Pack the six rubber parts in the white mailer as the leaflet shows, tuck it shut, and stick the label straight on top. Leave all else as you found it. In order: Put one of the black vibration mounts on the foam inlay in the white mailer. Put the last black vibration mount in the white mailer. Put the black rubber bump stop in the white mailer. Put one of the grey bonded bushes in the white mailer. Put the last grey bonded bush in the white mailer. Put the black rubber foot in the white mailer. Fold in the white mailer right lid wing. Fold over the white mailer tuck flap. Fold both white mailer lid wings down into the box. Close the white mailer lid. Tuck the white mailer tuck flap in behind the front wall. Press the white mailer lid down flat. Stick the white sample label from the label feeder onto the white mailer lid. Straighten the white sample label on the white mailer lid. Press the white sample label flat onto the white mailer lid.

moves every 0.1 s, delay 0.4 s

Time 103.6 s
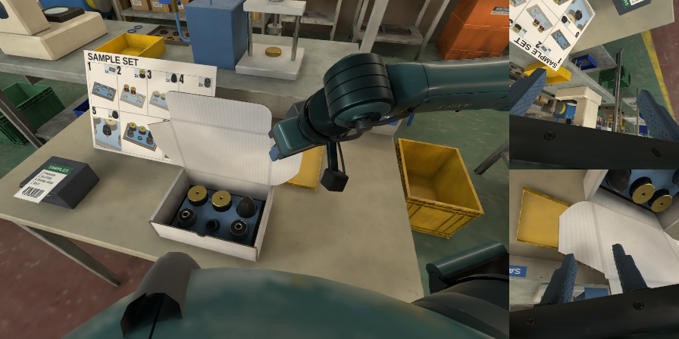C549 R517581335474585546412499452044e606536312 L397526342464577552417499445110e380510253 E483549

R506501504502491501500
R504500503501494501500
R502500501
hold
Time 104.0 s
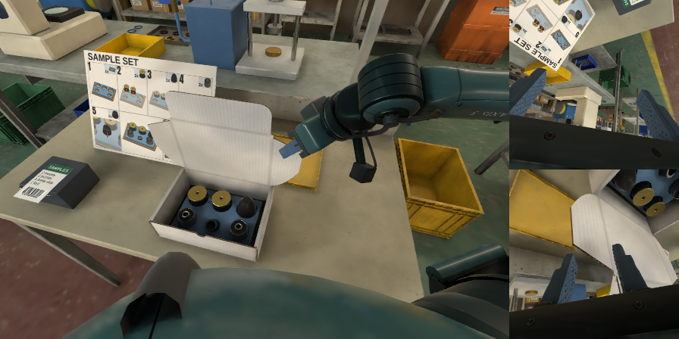C549 R522581338462581544424500435044e615537302 L397526342464577552417499445110e380510253 E483549

hold
hold
R499504501500500500503
R498509502500500500496
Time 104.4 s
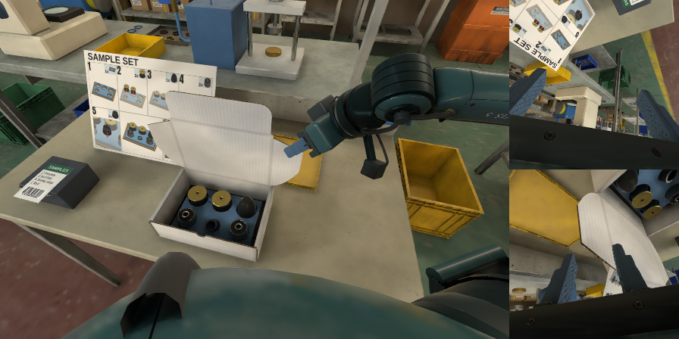C549 R523581338460581543427500432044e617537299 L397526342464577552417499445110e380510253 E483549

R496514504
R495517505500500499493
R495518505
R495517505
R496514504
